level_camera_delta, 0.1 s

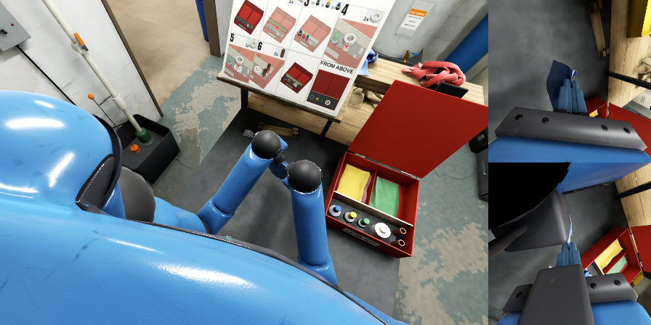R 179 620 298, 18 89 42, 72 -41 56, 2. L 113 621 386, 25 88 41, 71 -45 55, 3. Base. Head 26 60. Camera 800, 0 87 50, 100 0 0

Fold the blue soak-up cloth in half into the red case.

R500500499500500500498 L500500500500500500501 B501483434 E499500
